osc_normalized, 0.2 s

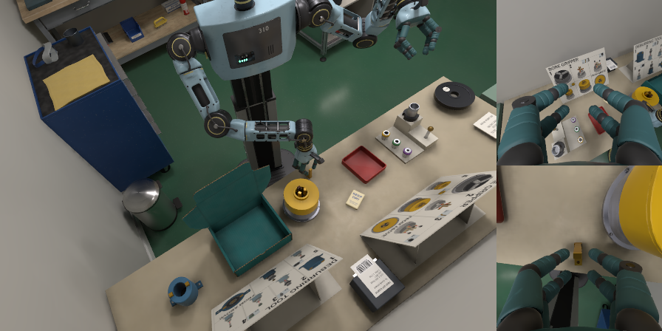R 390 90 65, 9 4 -99, 41 -91 0, 26, tips 19 -21 131, 19 21 131, -19 20 131, -19 -20 131. L 387 434 509, 82 -6 -57, -14 -99 -9, 34, tips 19 27 130, 19 -23 130, -19 -23 130, -19 23 130. Base. Camera 997 -176 1138, -55 3 -84, 27 95 -15

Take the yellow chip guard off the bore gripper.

[0.000, 0.000, 0.000, 0.000, 0.000, 0.000, 0.55, 0.000, 0.000, 0.000, 0.000, 0.000, 0.000, 0.000, 0.000, 0.000, 0.000, 0.000, 0.000, 0.000, 0.000, 0.000, 0.000, 0.000, 0.000, -0.07, 0.000, 0.000, 0.000, 0.000, 0.000, 0.000, 0.000, 0.000, 0.000, 0.000, 0.000, 0.000, 0.000, 0.000, 0.000]
